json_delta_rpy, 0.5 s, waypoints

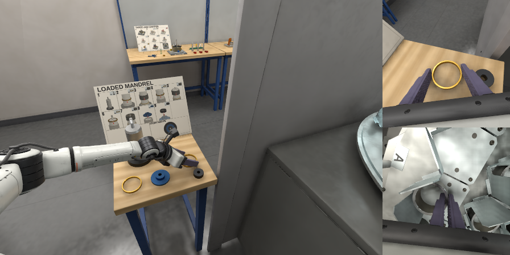R 494 -584 209, 7 -7 -99, 88 -46 10, 8. L 643 280 17, 67 -24 -71, -33 -94 0, 74. Base. Camera 149 37 588, 73 34 -59, 42 -91 0

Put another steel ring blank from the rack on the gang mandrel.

{"right": {"position": {"x": -2.0, "y": 1.1, "z": 22.0}, "rotation": {"roll": -0.7, "pitch": 0.2, "yaw": 0.0}, "grip": 0.00}, "left": {"position": {"x": 0.0, "y": -0.1, "z": 15.0}, "rotation": {"roll": 0.0, "pitch": 0.1, "yaw": 0.0}, "grip": 0.49}, "base": {"forward": -0.1, "left": 0.0, "turn_left": 0.0}}
